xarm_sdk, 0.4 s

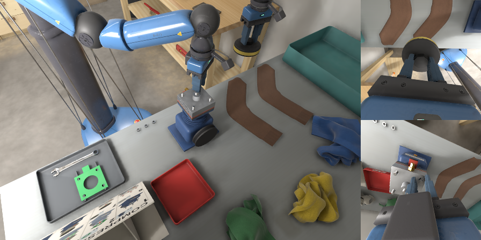R 625 7 1081, 1 0 -100, -4 100 0, 23. L 688 299 1107, 0 0 -100, -60 -80 0, 36. Base. Camera 827 -452 1589, -29 49 -82, 86 51 0
right.set_servo_cartesian([624.7, 6.5, 1081.5, 179.9, 0.4, -177.5])
right.set_gripper_position(210)
left.set_servo_cartesian([688.4, 298.7, 1107.1, 179.8, -0.1, -37.2])
left.set_gripper_position(326)
base.move(0.0, 0.0, 0.0)

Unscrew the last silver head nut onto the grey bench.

right.set_servo_cartesian([624.4, 6.2, 1081.3, 179.9, 0.4, -190.0])
left.set_servo_cartesian([688.4, 298.3, 1107.5, 179.9, -0.2, -37.2])
left.set_gripper_position(0)
base.move(-0.1, 0.0, 0.0)
